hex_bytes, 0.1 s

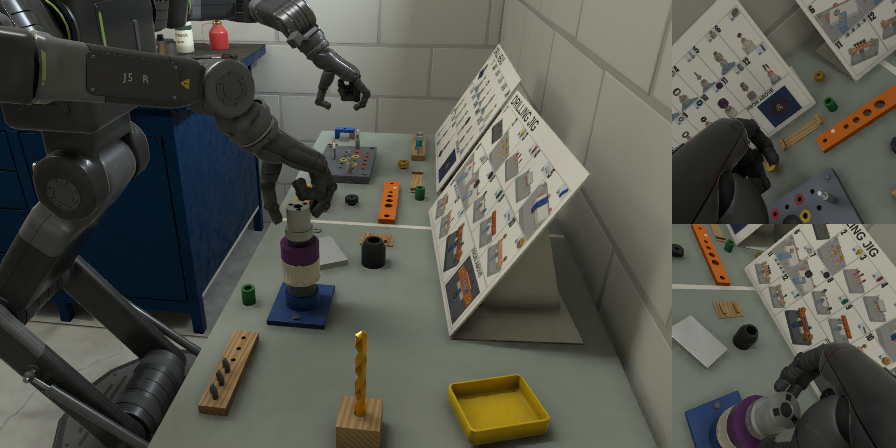R -62 361 742, -1 100 0, 88 1 48, 44, tips 15 17 124, 23 76 125, 7 76 125, -10 40 66, -22 40 58. L 11 362 1261, 0 100 -1, -99 0 14, 33, tips 15 -14 108, 16 -80 109, 6 -44 74, -10 -41 66, -22 -40 60. Base. Camera 1334, 0 46 89, 100 1 0

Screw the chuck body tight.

8008008007F67FB6698B480080080080080080080080080080080080080A7FF80E800800800800800800A88800800800800800800800800800800800800800800800800800800
